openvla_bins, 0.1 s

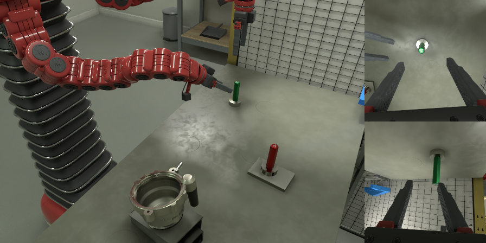R 151 -125 1119, 69 18 70, -55 -50 67, 46. L 208 -271 1131, 0 79 61, 43 -55 72, 80. Camera 713, -1 -79 -61

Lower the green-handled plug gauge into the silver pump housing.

131 121 137 129 129 128 148 128 127 129 128 128 127 255
